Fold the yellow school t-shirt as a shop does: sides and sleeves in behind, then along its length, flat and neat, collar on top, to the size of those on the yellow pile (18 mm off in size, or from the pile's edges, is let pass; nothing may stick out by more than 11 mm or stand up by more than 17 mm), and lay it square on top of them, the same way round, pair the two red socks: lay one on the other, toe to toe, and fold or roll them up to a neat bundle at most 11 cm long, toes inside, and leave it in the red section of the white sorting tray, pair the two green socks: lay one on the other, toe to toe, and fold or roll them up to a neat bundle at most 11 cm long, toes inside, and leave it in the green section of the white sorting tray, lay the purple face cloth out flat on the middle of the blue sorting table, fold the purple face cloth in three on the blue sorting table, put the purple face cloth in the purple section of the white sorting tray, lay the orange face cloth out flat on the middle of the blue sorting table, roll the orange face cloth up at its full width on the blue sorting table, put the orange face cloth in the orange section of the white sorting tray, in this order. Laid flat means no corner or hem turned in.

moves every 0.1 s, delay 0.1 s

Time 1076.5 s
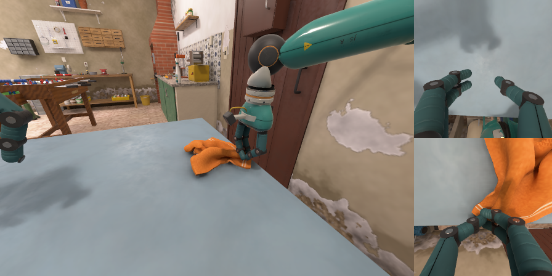C526 R528553335497600505457494590000t500498643i512503645m488504644e596475304 L429524288500600500592500538040t500529645i512472647m488472647e386451229 E477526

R502506502t500494502i500505501m500505501
R502506502t500491503i500507502m500507502
R501504501i500507502
Rm500504501
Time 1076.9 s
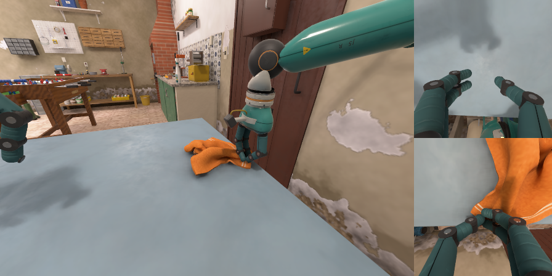C526 R528556335498600505457494590000t500491645i512508646m488508646e596477304 L429524288500600500592500538040t500529645i512472647m488472647e386451229 E477526

R500501500
Ri500501500
Rt500498500
hold
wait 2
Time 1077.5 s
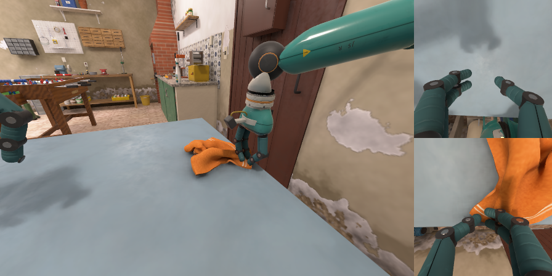C526 R528556335497600505457494590006t500488645i512510646m488510646e596477304 L429524288500600500592500538040t500529645i512472647m488472647e386451229 E477526

R499501500
hold
R500501500
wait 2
R500501497t500499501i500501500
R500501494
R501501492
